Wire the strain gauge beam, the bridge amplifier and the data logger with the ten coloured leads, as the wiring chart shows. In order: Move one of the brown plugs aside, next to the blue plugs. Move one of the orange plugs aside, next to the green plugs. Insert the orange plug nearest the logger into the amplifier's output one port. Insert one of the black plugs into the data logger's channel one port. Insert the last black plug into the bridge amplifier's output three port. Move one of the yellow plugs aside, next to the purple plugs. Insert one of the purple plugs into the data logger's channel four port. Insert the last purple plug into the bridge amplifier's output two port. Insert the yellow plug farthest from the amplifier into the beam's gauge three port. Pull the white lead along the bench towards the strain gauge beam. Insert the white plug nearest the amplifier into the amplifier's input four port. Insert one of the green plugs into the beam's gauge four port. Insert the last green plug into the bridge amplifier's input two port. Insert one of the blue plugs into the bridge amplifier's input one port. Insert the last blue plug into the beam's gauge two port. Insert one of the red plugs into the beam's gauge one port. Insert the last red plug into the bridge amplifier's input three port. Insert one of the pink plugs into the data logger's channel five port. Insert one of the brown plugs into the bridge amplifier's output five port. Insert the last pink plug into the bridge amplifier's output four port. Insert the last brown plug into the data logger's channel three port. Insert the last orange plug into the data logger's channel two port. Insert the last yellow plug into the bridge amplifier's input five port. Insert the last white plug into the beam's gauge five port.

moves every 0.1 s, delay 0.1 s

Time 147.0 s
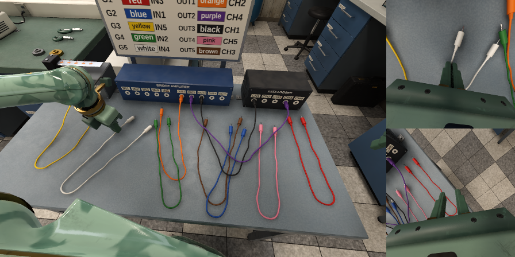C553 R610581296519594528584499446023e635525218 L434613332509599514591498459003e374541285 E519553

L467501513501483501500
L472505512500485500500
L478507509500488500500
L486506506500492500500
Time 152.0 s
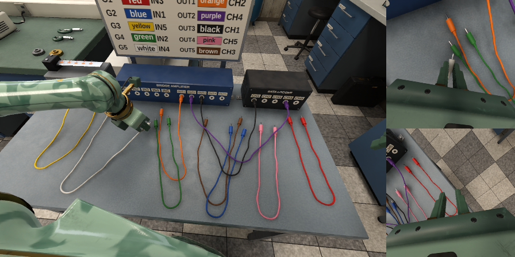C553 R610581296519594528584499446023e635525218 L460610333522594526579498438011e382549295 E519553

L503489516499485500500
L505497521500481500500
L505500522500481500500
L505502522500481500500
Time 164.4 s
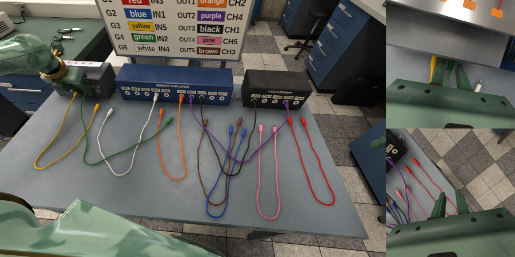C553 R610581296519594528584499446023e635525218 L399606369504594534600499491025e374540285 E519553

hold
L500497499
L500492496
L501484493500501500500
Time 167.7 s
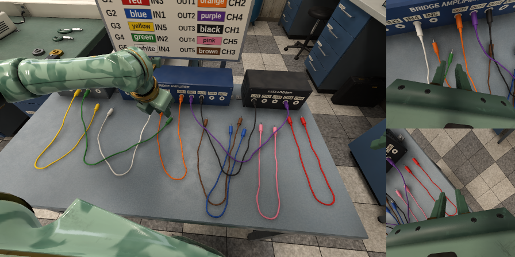C553 R610581296519594528584499446023e635525218 L477602340518594529587498451023e397550311 E519553

L503528506
L502524504
L502517502
L501511502
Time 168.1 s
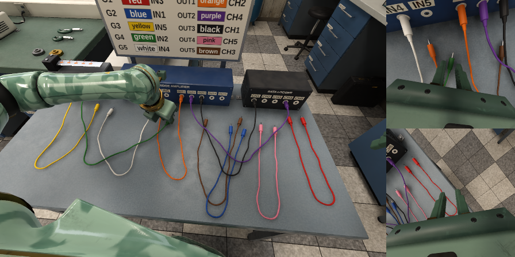C553 R610581296519594528584499446023e635525218 L478612342518594528587498450023e400556311 E519553

hold
hold
hold
L500500499500500500477
hold
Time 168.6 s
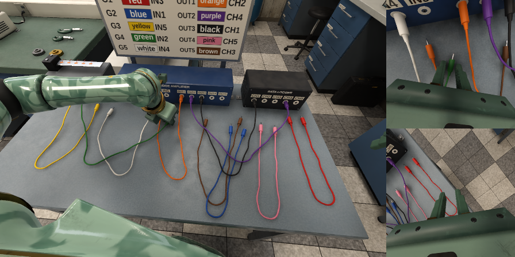C553 R610581296519594528584499446023e635525218 L478615343518594529587498450023e400557311 E519553

hold
hold
L499496499
L499491498
L498481496500499500500
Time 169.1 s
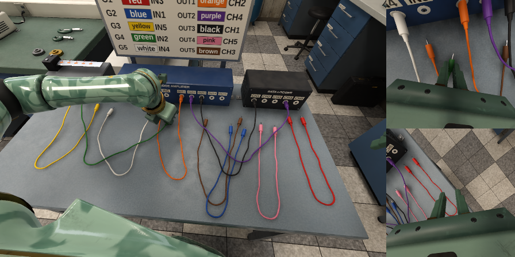C553 R610581296519594528584499446023e635525218 L478615343518594529587498450012e400557310 E519553

L496470494500498500500
L492464493500495500500
L488465496500492500500
L479472502500490500500
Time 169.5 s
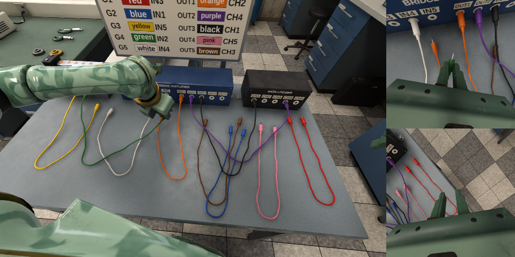C553 R610581296519594528584499446023e635525218 L477604341517594530589498454012e398552310 E519553

L467482510500489500500
L458491516500488500500
L454496519500487500500
L455501519500487501500
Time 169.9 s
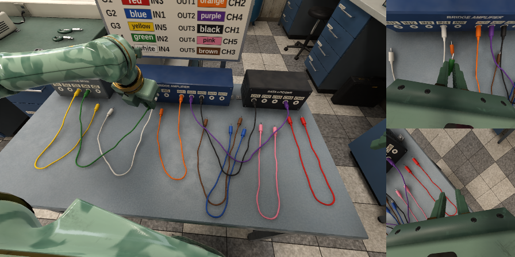C553 R610581296519594528584499446023e635525218 L464595344513594532595498468012e390546305 E519553

L461505517500488501500
L471512515500490500500
L484520514501491500500
L494523514501494500500
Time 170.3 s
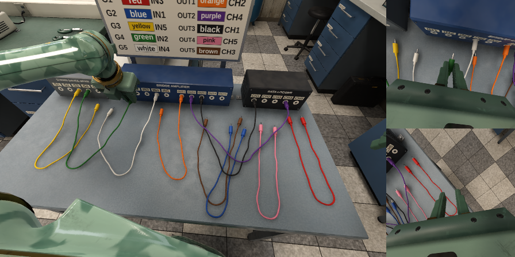C553 R610581296519594528584499446023e635525218 L448598352507594533599498485012e383544298 E519553

L499517515
L501510514e507503507
L501505511e507501507
L501501507e504500504
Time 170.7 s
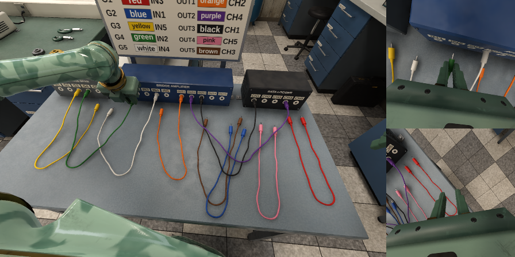C553 R610581296519594528584499446023e635525218 L447606358505594534600498490012e385547300 E519553

hold
hold
hold
L500500502
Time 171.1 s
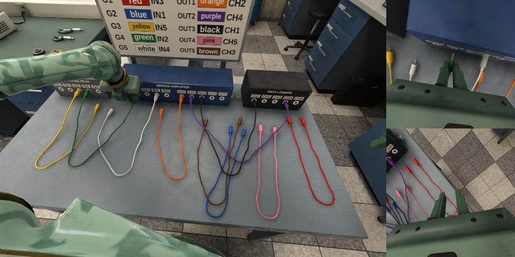C553 R610582296519594528584499446023e635525218 L447606360505594534600498490012e386547301 E519553

L500500506
L501500509
L501500512
L501499513
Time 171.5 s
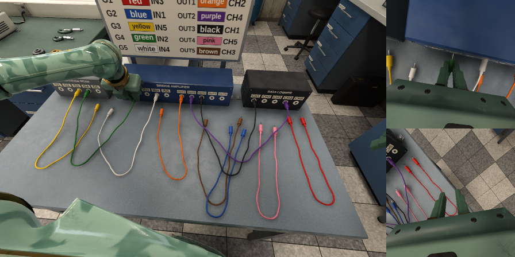C553 R610582296519594528584499446023e635525218 L447607363505594534600498490012e387548302 E519553

L502498514
L502498510
hold
L501498501
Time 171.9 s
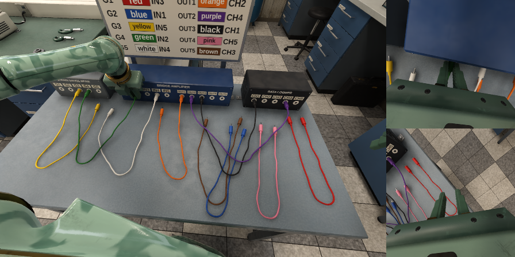C553 R610581296519594528584499446023e635525218 L447607366504594533600499491012e390549305 E519553

L501498498
hold
L502498498
hold
L502498498
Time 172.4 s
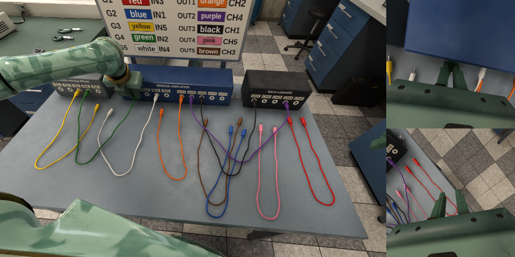C553 R610581296519594528584499446023e635525218 L447607366504594534600499491012e389548304 E519553

L502498498500500500514
L502498498500500500511
L501498498
hold
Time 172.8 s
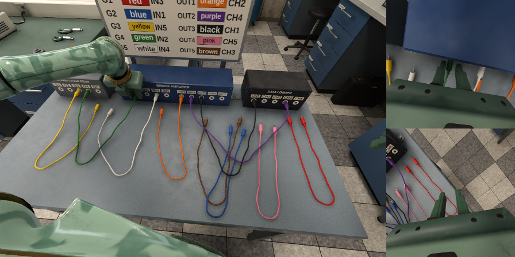C553 R610582296519594528584499446023e635525218 L448606366504594534600499491023e389548304 E519553

L499499499
L499494497
L500487494
L504480490
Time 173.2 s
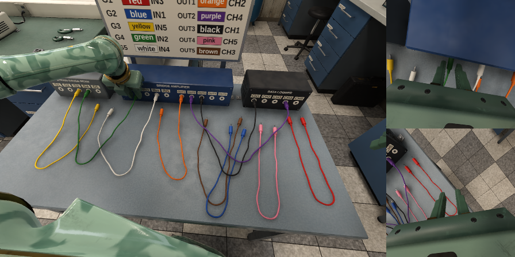C553 R610582296519594528584499446023e635525218 L447605365504594534600499491023e389548304 E519553

L511475485
L524479483500501500500
L538485482
L547489480499502500500
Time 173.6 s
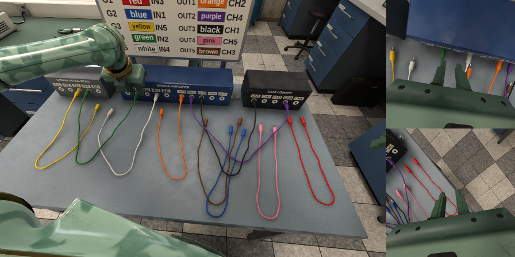C553 R610581296519594528584499446023e635525218 L455596359505594535599498490023e389545305 E519553

L551490479
L553492479500501500500
L553495480500501500500e541496526
L554497480500502500500
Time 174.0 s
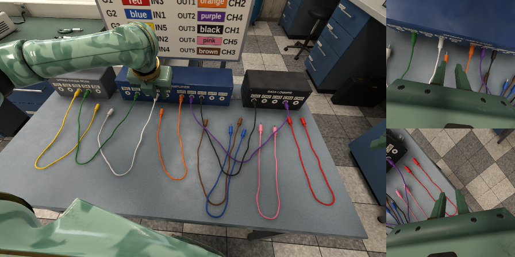C553 R610581296519594528584499446023e635525218 L477592350505594534599499488023e402546315 E519553

L554499480
L553502480
L553505479499502499500
L553506479
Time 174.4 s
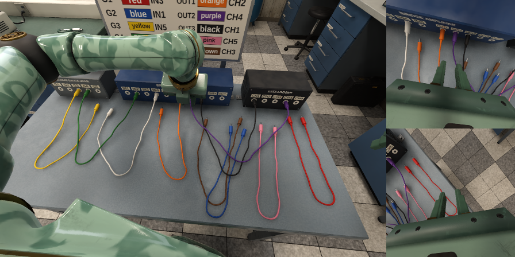C553 R610581296519594528584499446023e635525218 L500592341506594534599499487023e422544324 E519553

L552507479500502500500
L549508480
L546508481500502499500
L537507485e536508496
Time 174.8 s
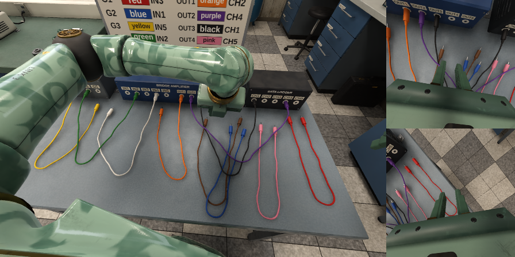C553 R610581296519594528584499446023e634525218 L521596333506594533599500484023e445544327 E519553

L528505489e527508495
L518503493
L511502496
L505501498
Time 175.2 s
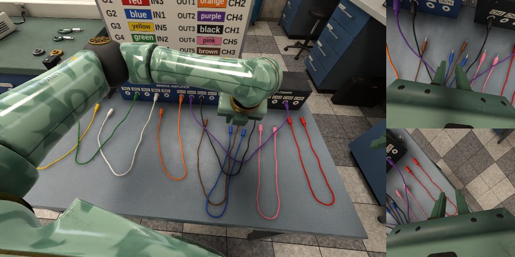C553 R610582296519594528584499446023e635525218 L532598329507594533599499484023e458546325 E519553

hold
hold
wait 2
L500505501500500500495
L500512503
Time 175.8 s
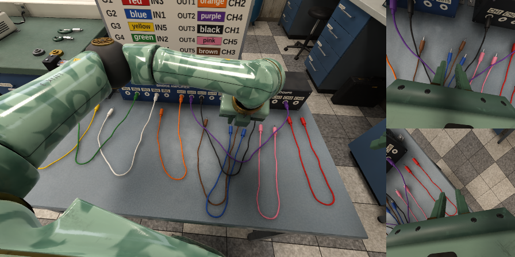C553 R610582296519594528584499446023e635525218 L533598328507594533599498483023e459547325 E519553

L500522505
L499528507
L499529507
L499525506
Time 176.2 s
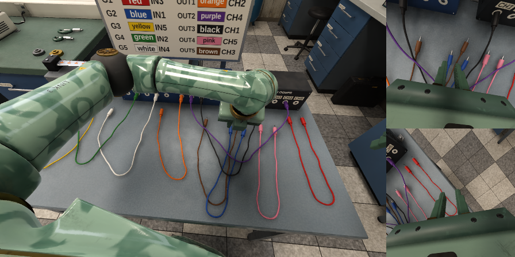C553 R610582296519594528584499446023e635525218 L533607330507594533599499483018e459553324 E519553

L500518504
L500511502
hold
hold
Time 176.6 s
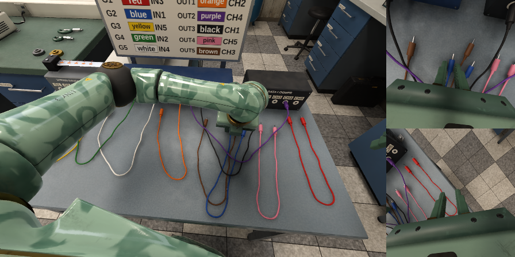C553 R610581296519594528584499446023e635525218 L533615333507594533599499483018e459558322 E519553

hold
L499501500500500500483
hold
hold
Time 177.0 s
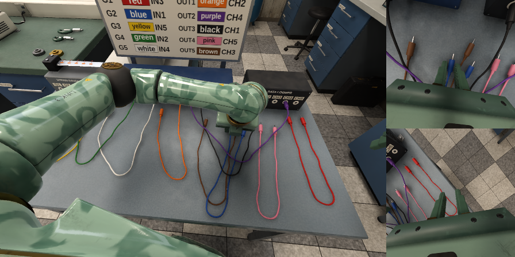C553 R610582296519594528584499446023e635525218 L533615333507594533599498483012e458558323 E519553

hold
L500500499
L500495498
L500487496
L500472494
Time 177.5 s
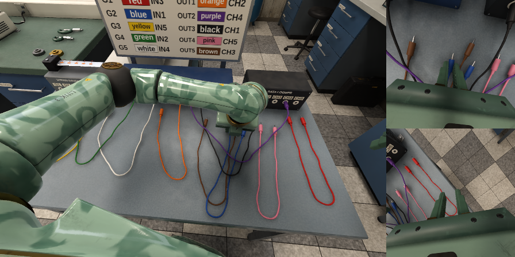C553 R610582296519594528584499446023e635525218 L533615332507594533599498483012e459558323 E519553

L499461492
L498454492
L496451495500499501500
L496450506
